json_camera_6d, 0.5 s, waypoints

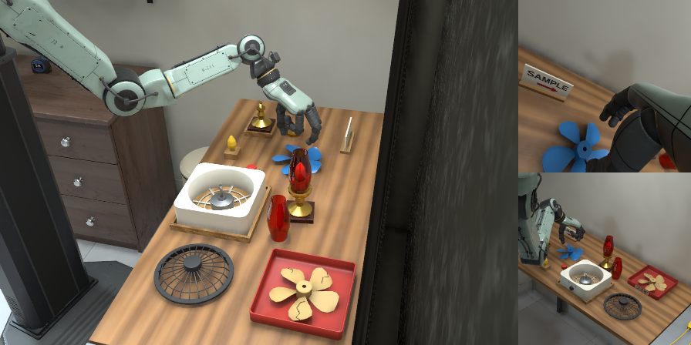R 106 -108 1469, 8 82 57, 82 27 -50, 67, tips 19 13 148, 31 99 150, 8 99 149, -13 48 80. Base. Camera 897, -4 -80 -60
{"arm": {"position": [0.106, -0.108, 1.469], "rotation": [0.566, -0.505, 0.652, 0.821, 0.272, -0.501], "gripper": 0.067, "thumb": [0.019, 0.013, 0.148], "index": [0.031, 0.099, 0.150], "middle": [0.008, 0.099, 0.149], "ring": [-0.013, 0.048, 0.080]}, "base": [0.000, 0.000, 0.000]}

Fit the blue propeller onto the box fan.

{"arm": {"position": [0.108, -0.078, 1.498], "rotation": [0.571, -0.508, 0.645, 0.817, 0.274, -0.507], "gripper": 0.067, "thumb": [0.019, 0.013, 0.148], "index": [0.031, 0.099, 0.150], "middle": [0.008, 0.100, 0.149], "ring": [-0.013, 0.048, 0.079]}, "base": [0.000, 0.000, 0.000]}
